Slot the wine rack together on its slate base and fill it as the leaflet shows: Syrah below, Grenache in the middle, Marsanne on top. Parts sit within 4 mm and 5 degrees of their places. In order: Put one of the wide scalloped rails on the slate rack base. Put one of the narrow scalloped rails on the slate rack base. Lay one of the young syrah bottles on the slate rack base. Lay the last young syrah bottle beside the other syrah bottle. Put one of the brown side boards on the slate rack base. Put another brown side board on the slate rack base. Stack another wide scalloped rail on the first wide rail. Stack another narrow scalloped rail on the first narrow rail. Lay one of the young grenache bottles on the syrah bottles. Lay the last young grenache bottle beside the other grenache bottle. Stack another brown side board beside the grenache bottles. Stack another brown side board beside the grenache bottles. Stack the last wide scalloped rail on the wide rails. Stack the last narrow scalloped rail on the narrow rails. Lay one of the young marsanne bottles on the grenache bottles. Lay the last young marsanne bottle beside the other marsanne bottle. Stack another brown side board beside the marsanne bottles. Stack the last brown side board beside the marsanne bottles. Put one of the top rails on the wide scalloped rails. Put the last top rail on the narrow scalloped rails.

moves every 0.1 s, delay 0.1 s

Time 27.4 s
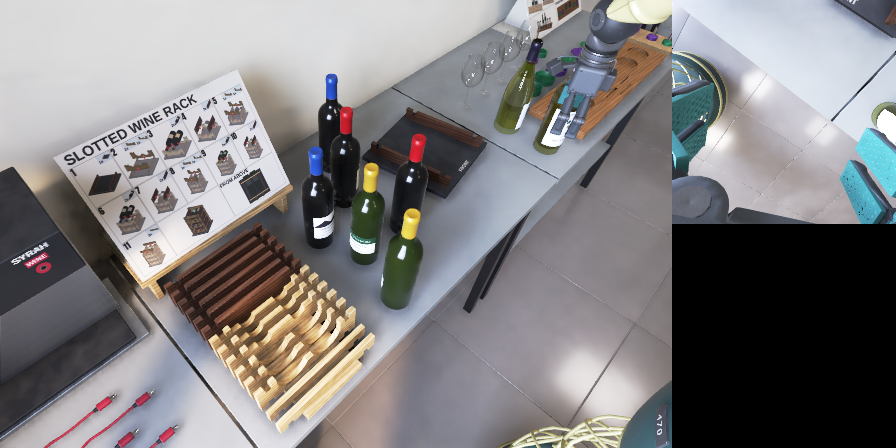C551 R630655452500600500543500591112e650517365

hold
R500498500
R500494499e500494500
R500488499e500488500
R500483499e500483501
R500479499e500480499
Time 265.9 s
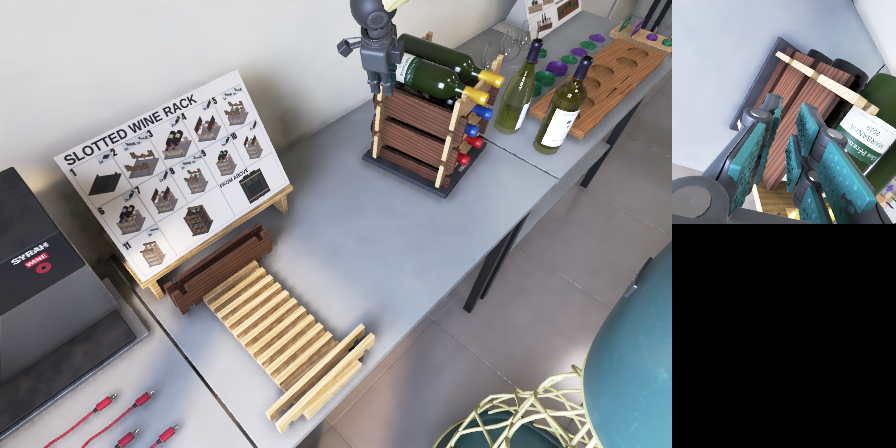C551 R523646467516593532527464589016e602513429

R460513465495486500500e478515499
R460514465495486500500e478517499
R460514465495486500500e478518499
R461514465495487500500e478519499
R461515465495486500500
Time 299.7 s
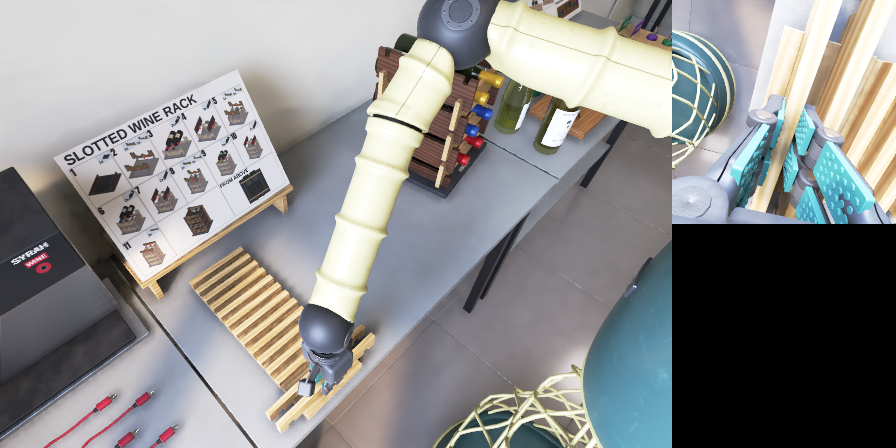C551 R496718328500600500430500572011e543577401

hold
R501500500
hold
R500498500
R500489500
R500478500
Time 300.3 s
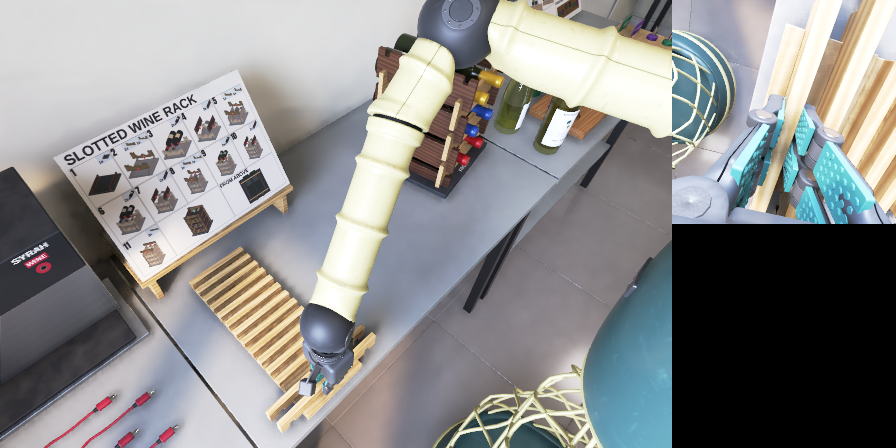C551 R496717328500600500430500572011e544575401

R500466500e508477507
R500458502e511473510
R503455512e517469517
R506455523e523468524
R509459532e528470530
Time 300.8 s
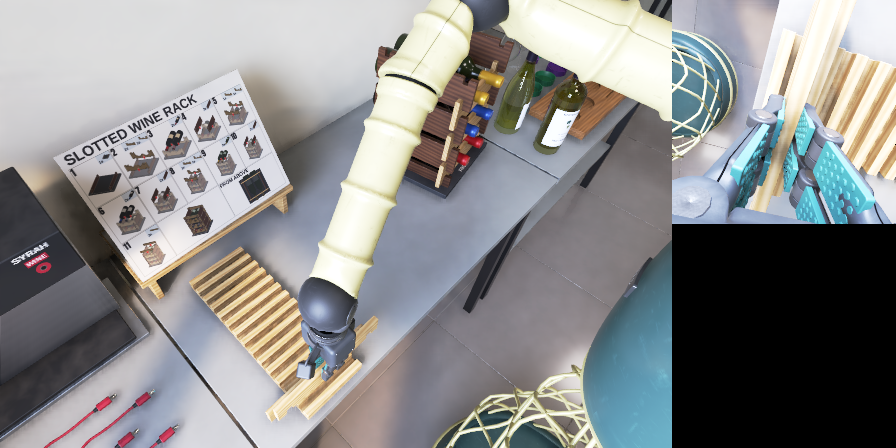C551 R497696332499600500430499572011e552559409

R510463538e531474532
R511467541e533477533
R512470544e535479532
R512471545e537481532
R512472546e538484531
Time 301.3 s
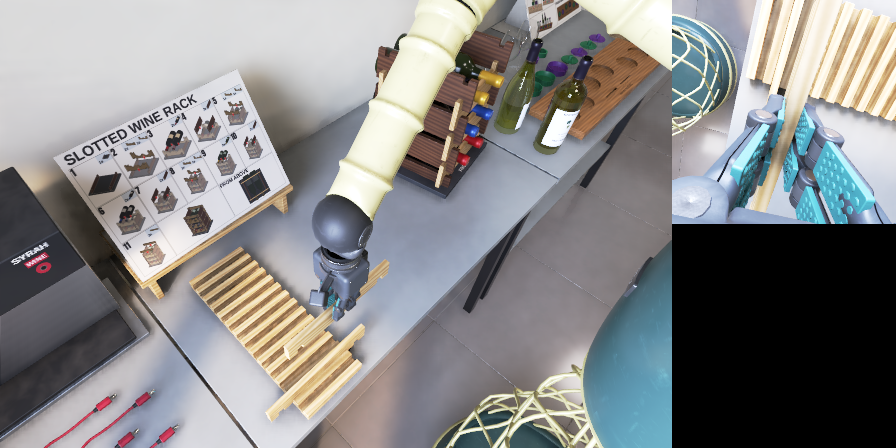C551 R503677354499600500430500572011e570546427

R512473546500499500500e539485529
R512475546e540487527
R512475547500498499500e540489525
R513475547500498499500e540491524
R512475547501498500500e541491522
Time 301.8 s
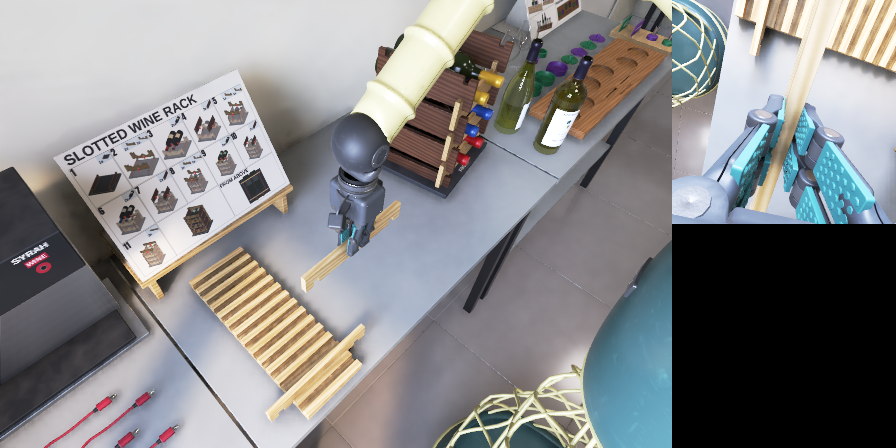C551 R510662380499600499428500570011e593539442

R512476546501498500500e540493520
R512476547500498499500e539495518
R511476547500498499500e539496517
R512477547501498500500e538497515
R513477547501498500500e537497513
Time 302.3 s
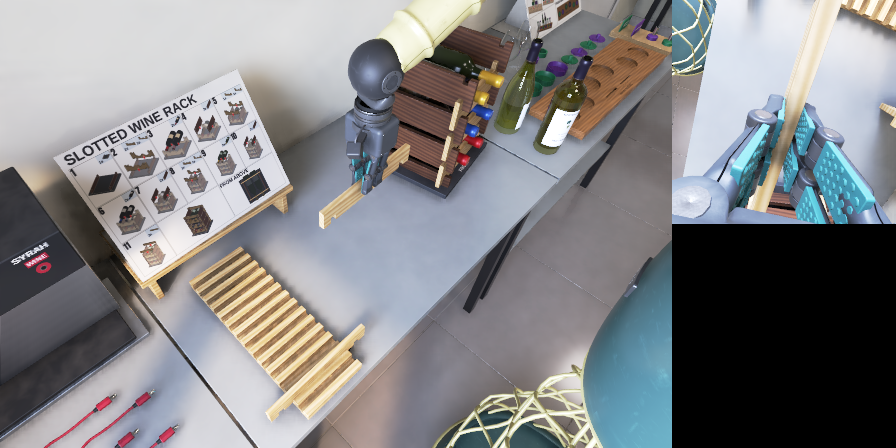C551 R516649406499600499426500567011e616536453

R513477547e536499512
R512478547500498499500e534500510
R512478548e532501509
R512479549501498500500e531501508
R513480548501498500500e529502507
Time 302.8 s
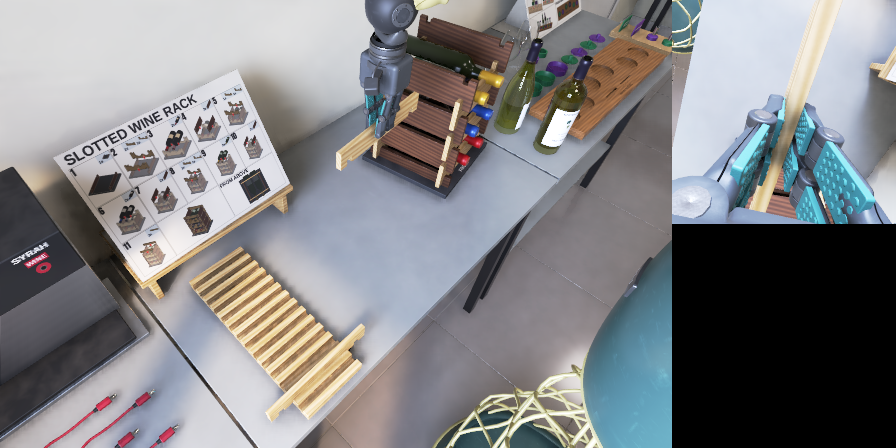C551 R523636433500600499423500564011e635537459

R514480548501498500500e528503506
R514480548501498500500e526503505
R514480548e522503504
R514481548500498499500e519503503
R514482548e516503503
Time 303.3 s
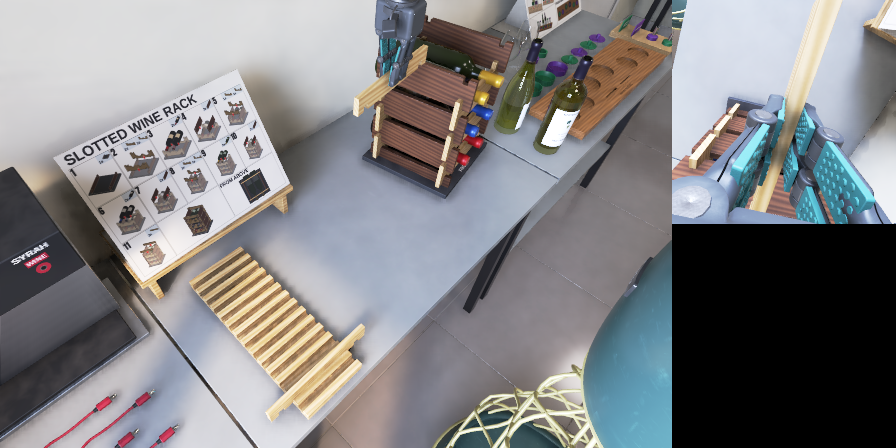C551 R531626460499600499421500561011e649539462

R513483548501498500500e515504503
R513484549e512504502
R514486550e509505502
R513488549e507506503
R513491549e504506503
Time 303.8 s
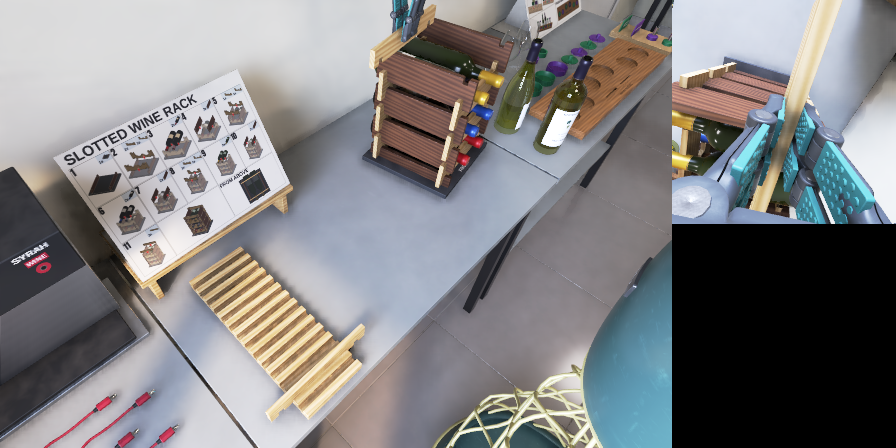C551 R539617488499600499420500559011e656542463

R513494550e501507503
R513500550e498509504
R513507548501499500500e496512505
R511519539e495515506
R507529527e496516506
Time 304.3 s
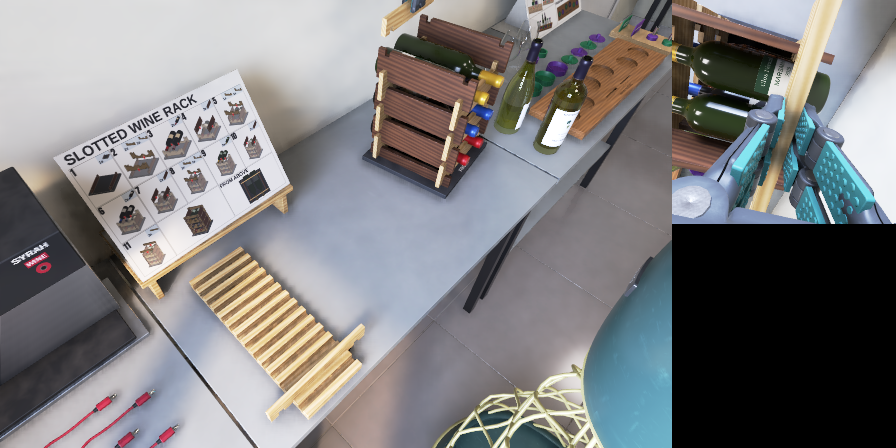C551 R547618516500600499419500559011e655548466

R502530513e498513504
R499525503e498510503
R499514498
R499503498
hold
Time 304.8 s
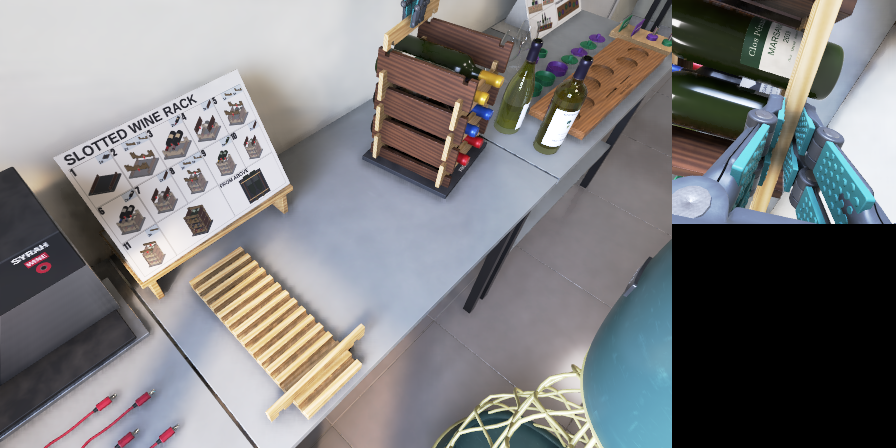C551 R548630521500600500419500559011e654553467

hold
hold
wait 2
R499499498
hold
hold
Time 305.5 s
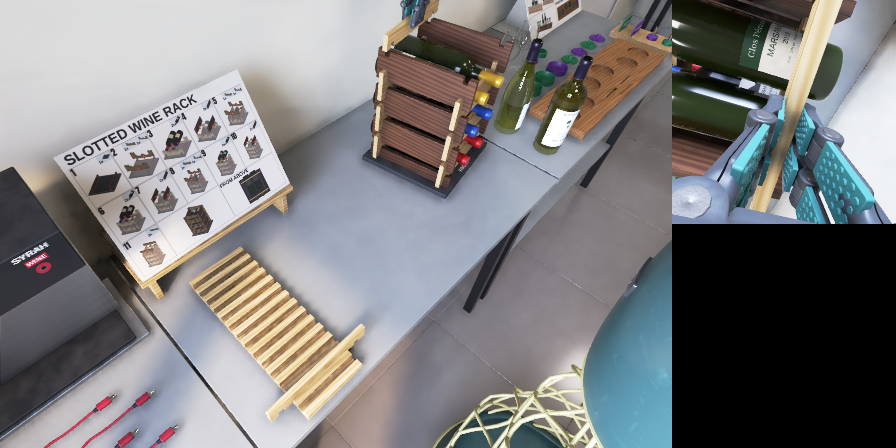C551 R548630521499600500419500559011e654553467

hold
R499500499
R498502498
R498504498500501499500
R499505498
R499505499
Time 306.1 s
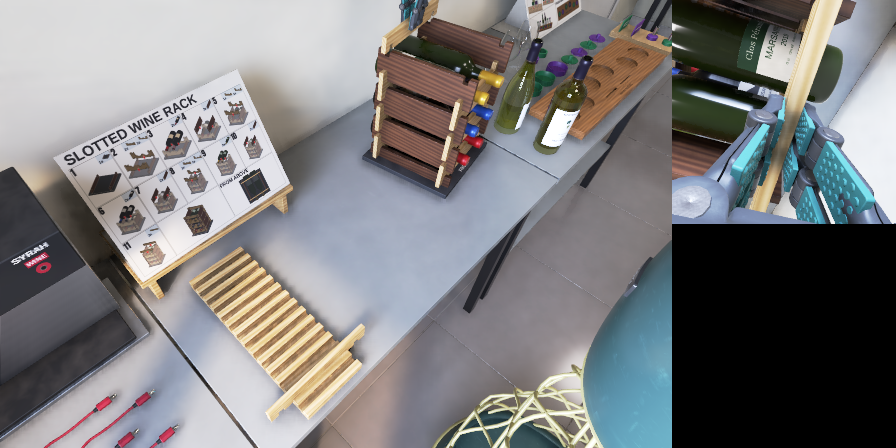C551 R547632521500600500420500559011e653553467

R500505499
R500504499
R500505499
R500505499
R500505499
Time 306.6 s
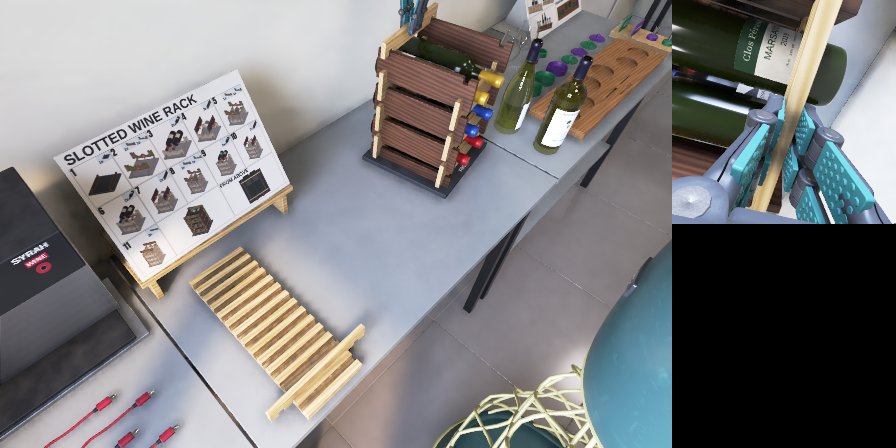C551 R547635521500600500420500559011e653554468

R499504499
R499504499
R500505499
R500505499
R500505499
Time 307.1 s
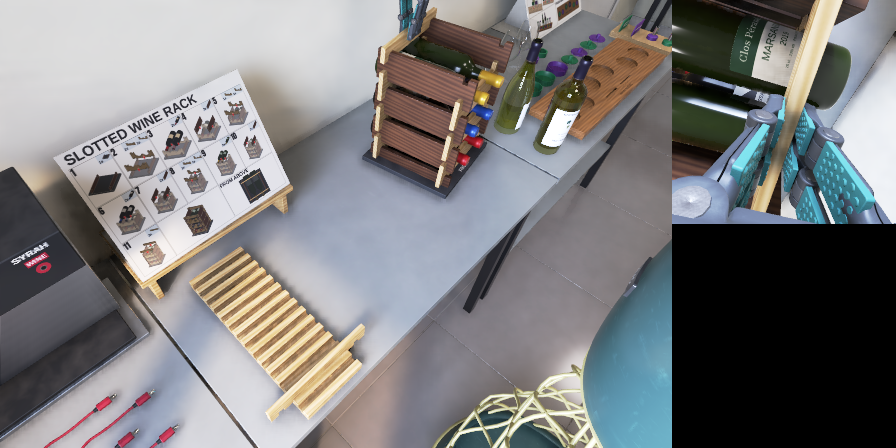C551 R547638521500600500419500559011e652555468

R500504499
R500503499
R500502499
hold
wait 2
R500501499500500500514
